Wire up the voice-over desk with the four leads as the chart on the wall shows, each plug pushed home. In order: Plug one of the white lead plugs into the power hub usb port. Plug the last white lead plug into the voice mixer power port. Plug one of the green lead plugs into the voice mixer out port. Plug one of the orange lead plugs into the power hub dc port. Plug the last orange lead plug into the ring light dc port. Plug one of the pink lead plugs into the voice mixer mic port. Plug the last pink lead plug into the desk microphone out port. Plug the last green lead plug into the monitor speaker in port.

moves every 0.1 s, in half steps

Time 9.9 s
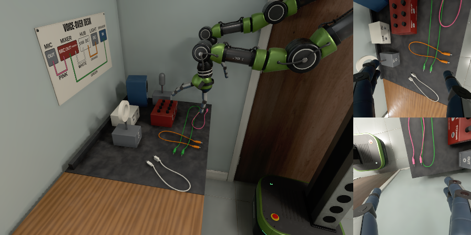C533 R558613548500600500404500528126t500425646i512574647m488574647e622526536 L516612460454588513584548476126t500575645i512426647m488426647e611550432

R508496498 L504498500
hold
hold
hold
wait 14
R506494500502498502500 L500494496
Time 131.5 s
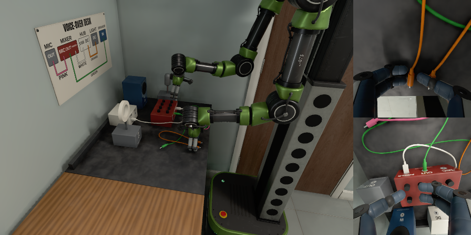C533 R501639524488599503479500402023t500479629i512519630m488520631e589590522 L527672450507600498529500596014t500516628i512485630m488485630e599593418

Lm500505500
Lt500497502i500504501m500505500
Lt500497502i500504501m500505500
Lt500502502i500504501m500499500
Lt500501501i500499500m500501499
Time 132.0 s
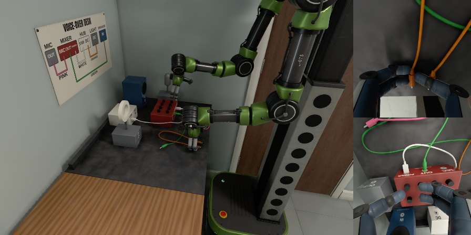C533 R501639524488599503479500402023t500479629i512519630m488520631e589590522 L527672450507600498529500596007t500513629i512489631m488488631e599593418

Lt500498499i500502499m500504498
Lt500495498i500503498m500506497
L504502498t500494497i500504498m500506497
L504494498t500495498
L504482498m500505498
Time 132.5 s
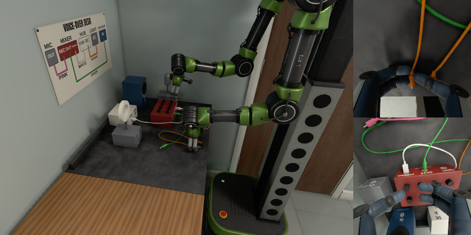C533 R501639524488599503479501402023t500479629i512519630m488520631e589590522 L527672450507600498529500596005t500512628i512490630m488489630e599594418

L502468498
L502456500
L502450500
L502456500
L502470500
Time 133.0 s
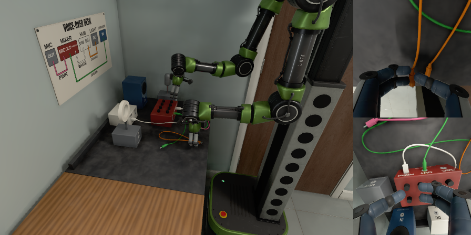C533 R501639524488599503479501402023t500479629i512519630m488520631e589590522 L527664450507600498529500596005t500512628i512490630m488489631e601593417

hold
hold
hold
hold
R516496503489514509500t500501500i500499500m500499499 L484494497497512510500
R529492509476528518500t500503499i500498500m500497499 L467488491492524519500
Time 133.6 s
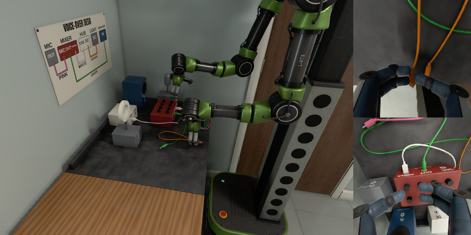C533 R502639524486599501476498403022t500480629i512519630m488520631e589590523 L526663449505600497531501595005t500512628i512490630m488489631e601593417

R545484514461544529500t500501500i500499500m500499500 L445480489489538531500
R551474515451556534500t500502499i500498499m500498499 L433472490486548539500
R549462517445564535500t500502500i500497500m500497500 L426468493484554541500
R543452516441568535500t500501500i500499500m500499500 L424464497482558541500
R531442517441570533500t500503499i500498499m500498499 L425462503482562539500
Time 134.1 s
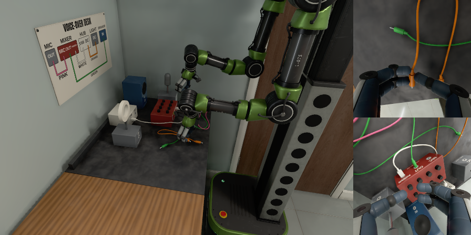C533 R510633526461590480447460425017t500482629i512516630m488517630e605593527 L512658448478597491558520579005t500512628i512490630m488489631e598594418

R521436516439572531500t500504501i500496501m500496501 L429460510483564537500
R506430519437572526500 L432460516483566535500
R496426520438572524500t500504501i500496501m500496501 L438460522481568530500
R486424525436572520500t500505500i500495500m500495500 L443462529481570528500
R475424528436572518500t500505500i500495500m500494500 L447462535482572526500
